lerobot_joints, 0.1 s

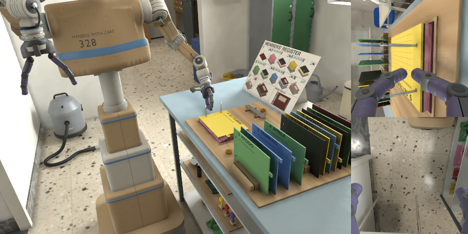R joints 126 7 -126 61 -84 45 44, 469 -217 393, 0 0 -100, 0 100 0, 126, tips 0 -74 146, 0 74 147. L joints -46 24 26 93 -30 24 24, 247 434 60, 89 -26 -39, -41 -4 -91, 5, tips 0 10 144, 0 -11 147. Torso joints 653. Base. Camera 1411 -99 679, -85 25 -46, 33 94 -10
{"right_j1.pos": 126.1, "right_j2.pos": 7.3, "right_j3.pos": -125.9, "right_j4.pos": 60.9, "right_j5.pos": -83.6, "right_j6.pos": 45.2, "right_j7.pos": 44.4, "right_grip.pos": 100, "right_thumb_x.pos": 0.0, "right_thumb_y.pos": -74.4, "right_thumb_z.pos": 146.1, "right_index_x.pos": 0.0, "right_index_y.pos": 73.6, "right_index_z.pos": 146.7, "left_j1.pos": -46.1, "left_j2.pos": 24.4, "left_j3.pos": 26.0, "left_j4.pos": 92.7, "left_j5.pos": -30.4, "left_j6.pos": 24.3, "left_j7.pos": 24.1, "left_grip.pos": 4, "left_thumb_x.pos": 0.0, "left_thumb_y.pos": 10.5, "left_thumb_z.pos": 144.3, "left_index_x.pos": 0.0, "left_index_y.pos": -11.0, "left_index_z.pos": 147.3, "t1.pos": 652.7, "forward.pos": 0.0, "left.pos": 0.0, "turn_left.pos": 0.0}

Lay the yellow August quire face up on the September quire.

{"right_j1.pos": 126.0, "right_j2.pos": 7.3, "right_j3.pos": -126.0, "right_j4.pos": 60.8, "right_j5.pos": -83.6, "right_j6.pos": 45.3, "right_j7.pos": 44.4, "right_grip.pos": 100, "right_thumb_x.pos": 0.0, "right_thumb_y.pos": -74.4, "right_thumb_z.pos": 146.1, "right_index_x.pos": 0.0, "right_index_y.pos": 73.6, "right_index_z.pos": 146.8, "left_j1.pos": -51.8, "left_j2.pos": 23.9, "left_j3.pos": 29.9, "left_j4.pos": 99.7, "left_j5.pos": -29.7, "left_j6.pos": 24.0, "left_j7.pos": 23.7, "left_grip.pos": 4, "left_thumb_x.pos": 0.0, "left_thumb_y.pos": 9.6, "left_thumb_z.pos": 145.4, "left_index_x.pos": 0.0, "left_index_y.pos": -12.0, "left_index_z.pos": 147.3, "t1.pos": 652.8, "forward.pos": -0.2, "left.pos": 0.0, "turn_left.pos": 0.0}
